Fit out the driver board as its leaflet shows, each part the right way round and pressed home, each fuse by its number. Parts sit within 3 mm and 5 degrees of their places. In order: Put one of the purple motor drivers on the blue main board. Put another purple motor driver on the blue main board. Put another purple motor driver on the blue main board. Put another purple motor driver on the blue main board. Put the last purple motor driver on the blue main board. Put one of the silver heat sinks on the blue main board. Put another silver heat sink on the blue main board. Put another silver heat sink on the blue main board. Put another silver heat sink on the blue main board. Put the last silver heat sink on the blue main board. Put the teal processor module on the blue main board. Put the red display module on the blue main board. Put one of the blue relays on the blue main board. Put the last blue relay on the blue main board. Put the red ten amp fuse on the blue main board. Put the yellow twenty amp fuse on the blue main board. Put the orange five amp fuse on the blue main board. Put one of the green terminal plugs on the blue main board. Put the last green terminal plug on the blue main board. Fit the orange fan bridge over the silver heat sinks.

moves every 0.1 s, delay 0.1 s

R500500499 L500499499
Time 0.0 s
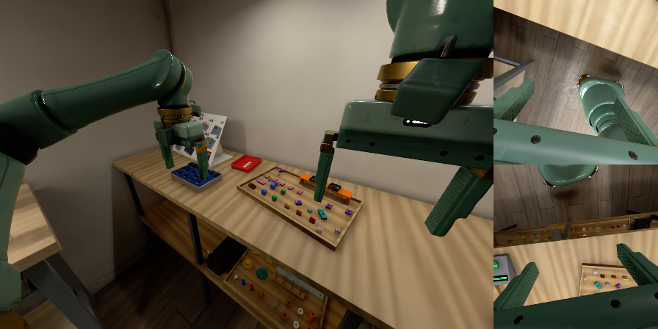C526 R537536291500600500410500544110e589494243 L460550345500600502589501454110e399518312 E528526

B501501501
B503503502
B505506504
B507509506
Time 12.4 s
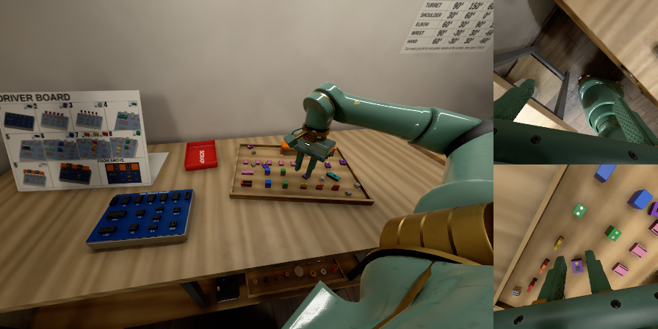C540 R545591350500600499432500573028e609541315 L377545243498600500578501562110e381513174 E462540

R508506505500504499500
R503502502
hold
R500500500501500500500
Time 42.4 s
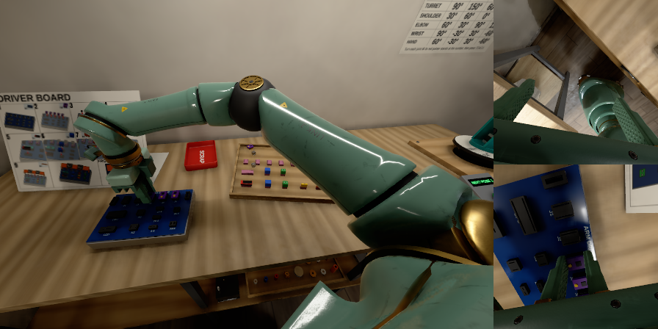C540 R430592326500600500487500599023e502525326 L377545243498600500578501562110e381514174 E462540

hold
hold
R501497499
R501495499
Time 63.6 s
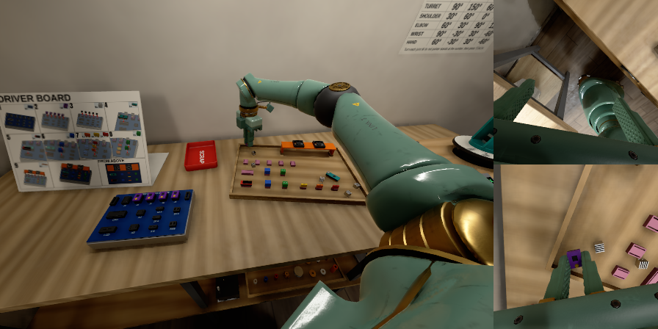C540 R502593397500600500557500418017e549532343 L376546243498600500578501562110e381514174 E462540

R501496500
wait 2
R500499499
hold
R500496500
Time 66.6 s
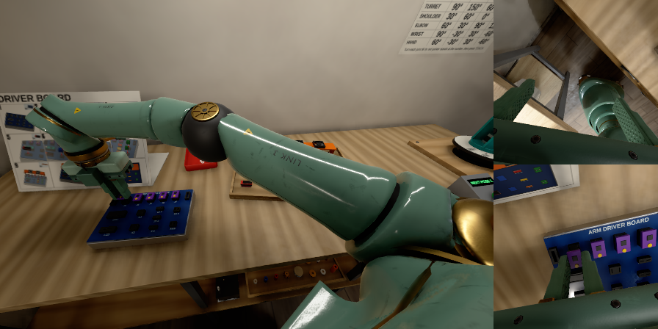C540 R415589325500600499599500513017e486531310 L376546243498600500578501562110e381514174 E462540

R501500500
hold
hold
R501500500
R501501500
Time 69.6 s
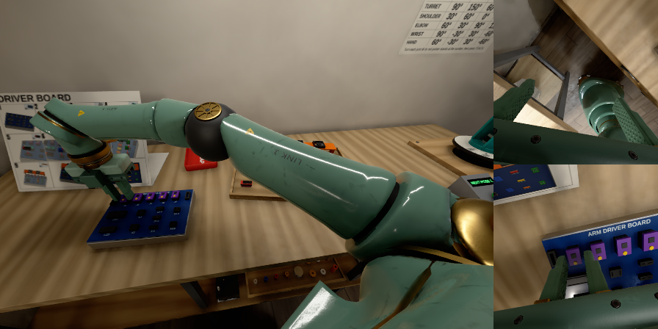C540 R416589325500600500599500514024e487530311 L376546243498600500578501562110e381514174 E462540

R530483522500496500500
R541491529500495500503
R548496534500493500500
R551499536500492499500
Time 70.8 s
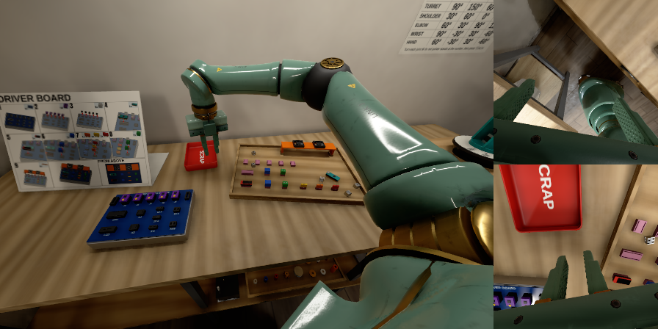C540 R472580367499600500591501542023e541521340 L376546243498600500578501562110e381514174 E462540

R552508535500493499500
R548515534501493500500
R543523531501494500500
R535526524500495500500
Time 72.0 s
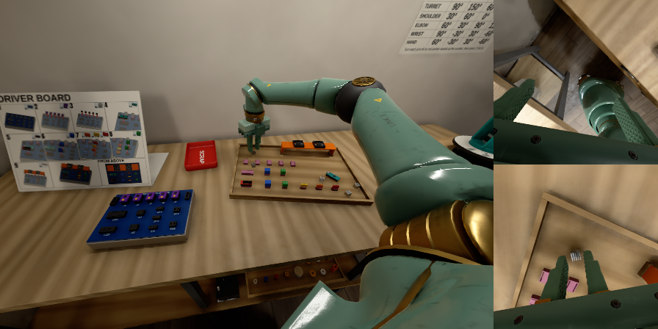C540 R506595390500600500582500557023e560529342 L376546243498600500578501562110e381514174 E462540

R501505499
R501508499500501500500
R500509500
R500507500500501501500
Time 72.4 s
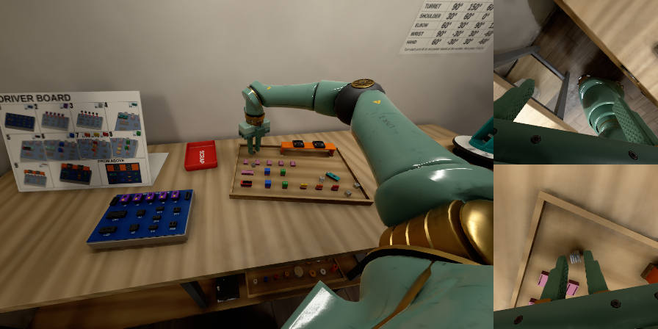C540 R506598390500600500583500556023e560530342 L376546243498600500578501562110e381514174 E462540

R500504500
R500501499500500500500
hold
hold
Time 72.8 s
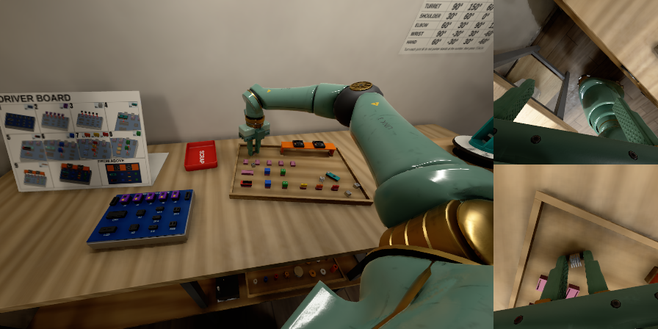C540 R506600390500600500583500555023e560532342 L376546243498600500578501562110e381514174 E462540

R501499500500500500477
hold
hold
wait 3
R500497499
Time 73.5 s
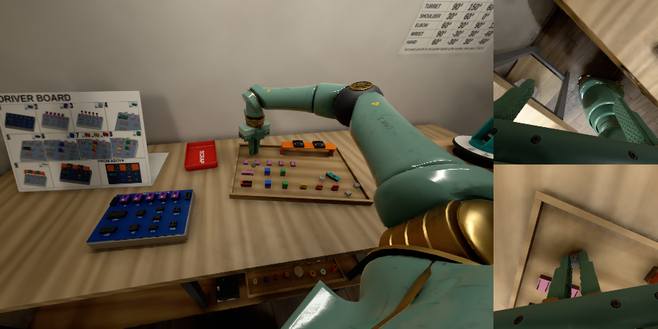C540 R506600390500600500583500555012e560531342 L376546243498600500578501562110e381514174 E462540

R500494499
R500489500
R500486500
R500489500
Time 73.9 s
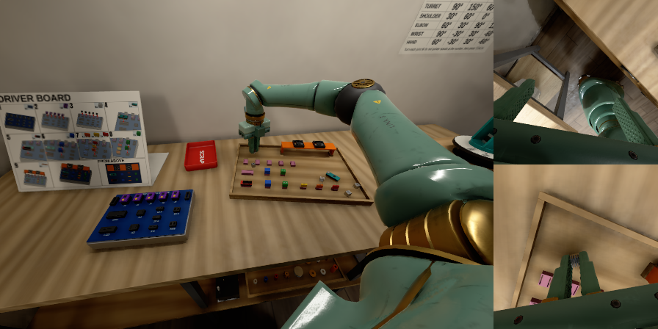C540 R506596390500600500583500555012e560530342 L376546243498600500578501562110e381514174 E462540

R501492499
hold
hold
hold
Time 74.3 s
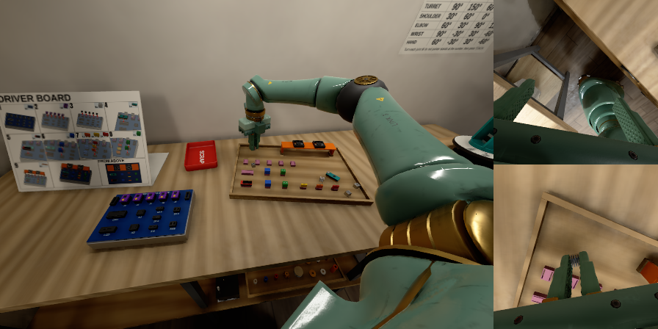C540 R506594390500600500583500555012e560529341 L376546243498600500578501562110e381514174 E462540

R500495500
R499489499
R495480494500501500500
R490473489500503500500
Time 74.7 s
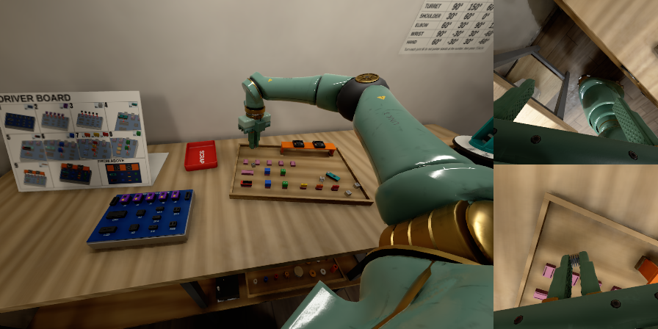C540 R505591390500600500584500555012e560528341 L376546243498600500578501562110e381514174 E462540

R480477478500505500500
R470486468500507500500
R463493461500508500500
R459498456499509500500
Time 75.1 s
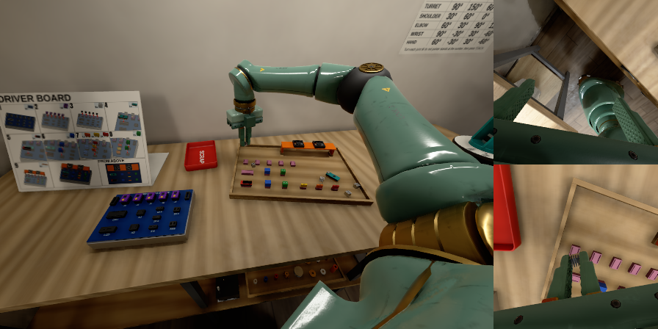C540 R495582379500600501588500547012e558523341 L376546243498600500578501562110e381514174 E462540

R458500455499509500500e475496501
R456500455499509500500e472494499
R456499455500510501500e470498499
R456500454500510501500
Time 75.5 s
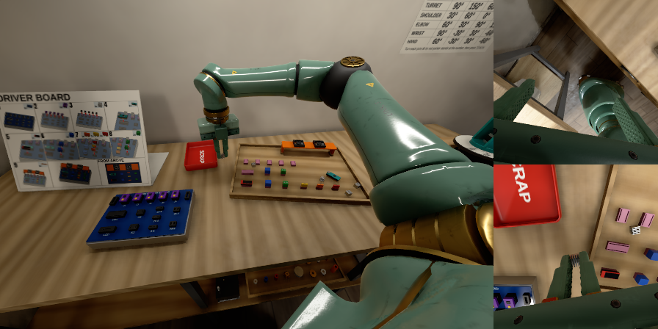C540 R476582359500600500594500534012e548520341 L377545243498600500578501562110e381514174 E462540

R458500455499510501500
R458500455499509500500
R462503459500508500500
R467506464500508501500
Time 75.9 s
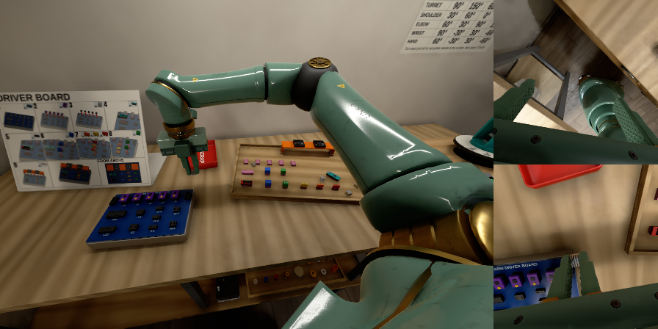C540 R456582338501600500598499519012e528521338 L377545243498600500578501562110e381514174 E462540

R477510474500506501500
R487512485500503501500
R494509493
R498504497
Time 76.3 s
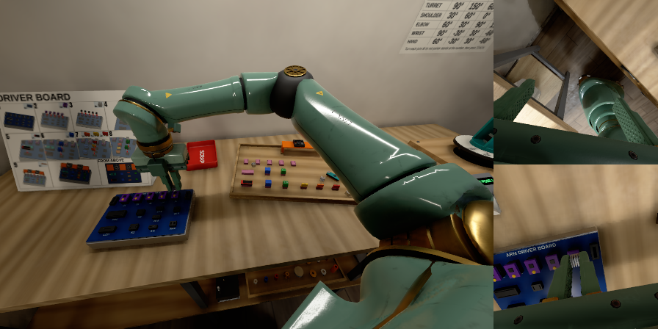C540 R449586330500600500599500513012e521523336 L377545243498600500578501562110e381514174 E462540

R500501499500500500500
R501500500
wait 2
R501500500
R501501499
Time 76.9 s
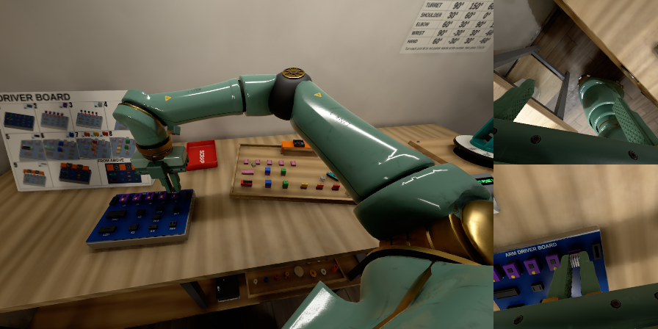C540 R449587330499600500599501513012e520524336 L377545243498600500578501562110e381514174 E462540

R500503499
R500504500
R500504500
R501504500
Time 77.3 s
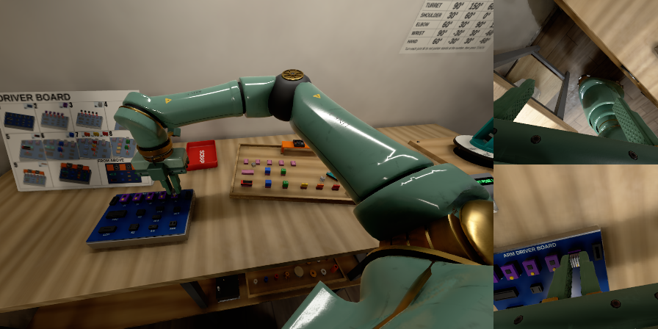C540 R449588329499600500599501513012e520525336 L377545243498600500578501562110e381514174 E462540

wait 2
R501502500
R501500500
R501499500
hold
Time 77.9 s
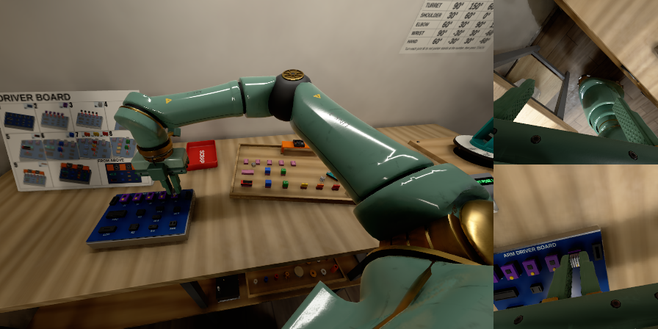C540 R449588329499600500599501513012e520525336 L377545243498600500578501562110e381514174 E462540

hold
hold
hold
R501499500500500500515
R501499500500500500507
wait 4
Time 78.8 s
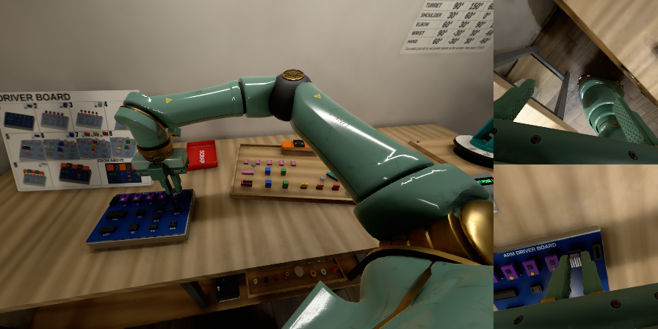C540 R449588329499600500599501513019e520525336 L377545243498600500578501562110e381514174 E462540

R500498499
R500493499
R504485500500501500500
R511476502
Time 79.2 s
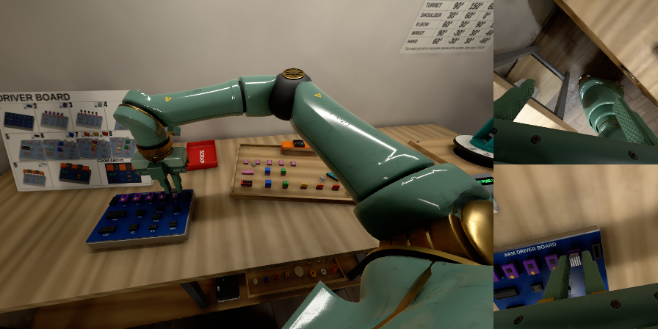C540 R449587329499600500599501513019e520524336 L377545243498600500578501562110e381514174 E462540

R521475504500503500500
R534483506500505500500
R545491509500506500504
R553496511500507499500
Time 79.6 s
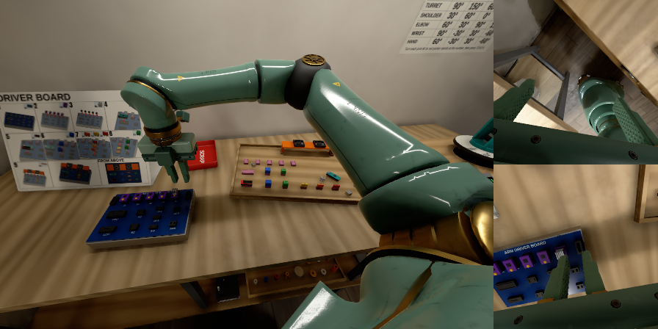C540 R458578331499600500600501509019e530519338 L377545243498600500578501562110e381514174 E462540

R557499511499507499500
R558500511499507499500
R559501512500508499500
R558500512500508499500
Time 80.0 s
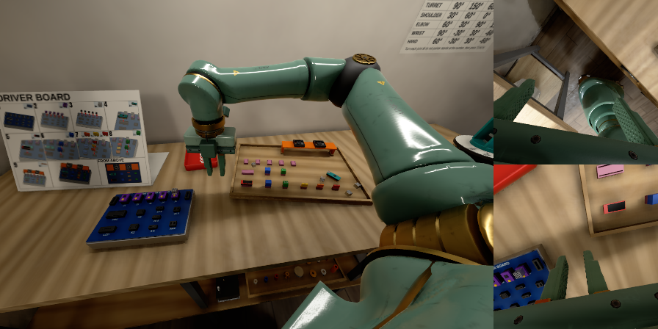C540 R482577336499600500600501498023e554520340 L377545243498600500578501562110e381514174 E462540

R558500511500508499500
R558500511500508499500
R558500511500507499500
R558500511500507499500
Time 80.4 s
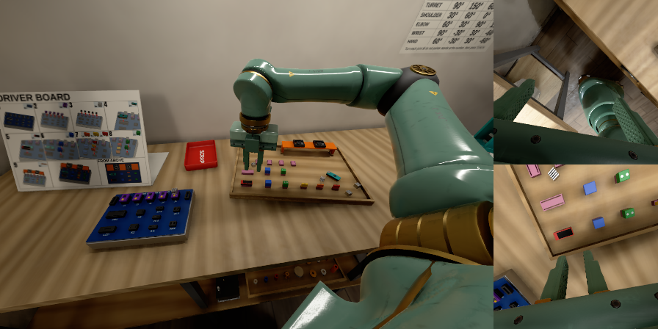C540 R510577342499600501599501485023e585526333 L377545243498600500578501562110e381514174 E462540

R558501511500508499500
R559502511500508499500
R559506512500508499500
R558514512500508499500
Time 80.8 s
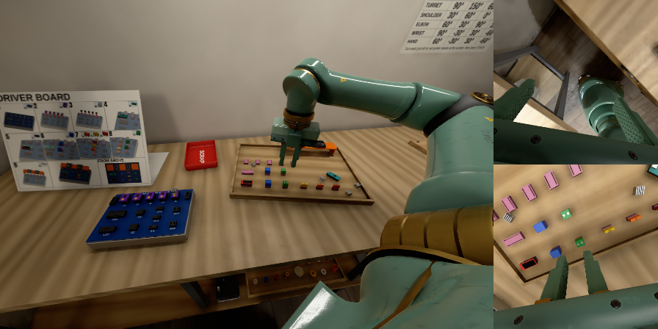C540 R532577346498600501597502475023e601533323 L377545243498600500578501562110e381514174 E462540

R555522511499507499500
R550528510499506498500e521525470
R540528508500505498500e515520476
R527525505501504499500e509516482
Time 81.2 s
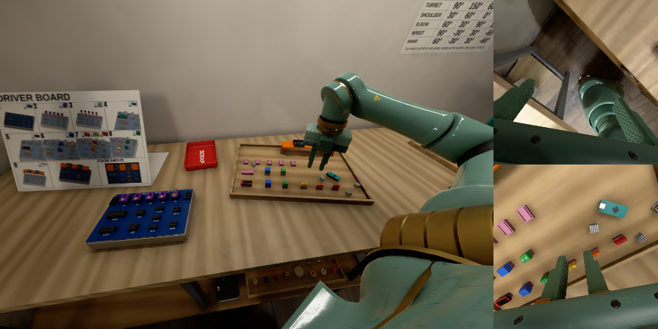C540 R556586351499600500594501465023e613545309 L377545243498600500578501562110e381514174 E462540

R515518503e505507490
R506509501e502502496
R502504500
hold
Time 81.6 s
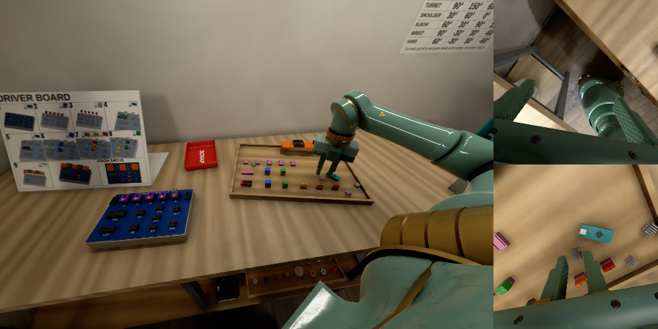C540 R564594352499600500592501462023e616549304 L377545243498600500578501562110e381514174 E462540

hold
hold
hold
R500502499
R501505498
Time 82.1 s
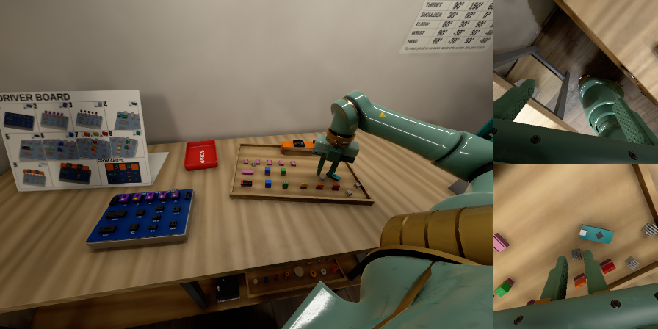C540 R564595353500600501592501461023e616549303 L377545243498600500578501562110e381514174 E462540

R501508498
R500510498
R500507499
R501503500
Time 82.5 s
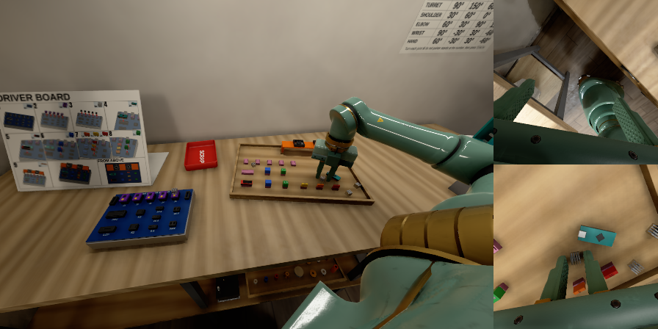C540 R564598352500600500592501461023e617550303 L377545243498600500578501562110e381514174 E462540

R501501500
hold
hold
R500500500500500500477
hold
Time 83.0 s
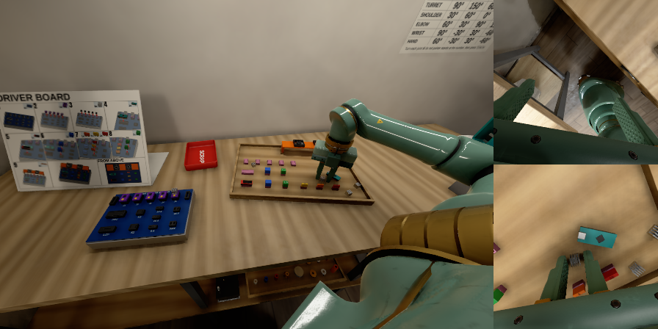C540 R564599352500600500592501461023e617550302 L377545243498600500578501562110e381514174 E462540

hold
hold
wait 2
R500497499
R500494499
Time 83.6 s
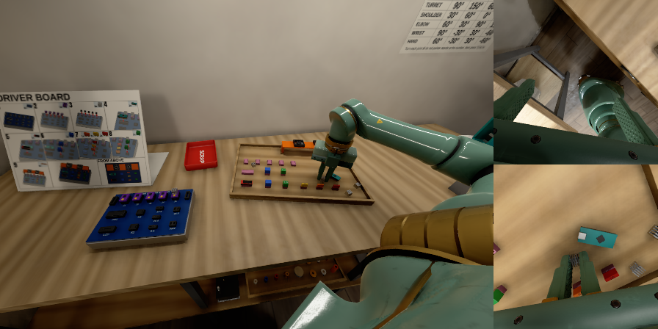C540 R564599352500600500592501461012e617550302 L377545243498600500578501562110e381514174 E462540

R500489500
R501486500
R501489499
R500493499
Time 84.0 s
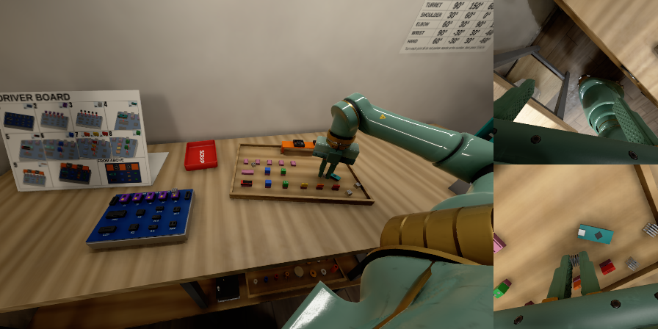C540 R564595352499600501592501461012e617549303 L377545243498600500578501562110e381514174 E462540

hold
hold
hold
R500494500
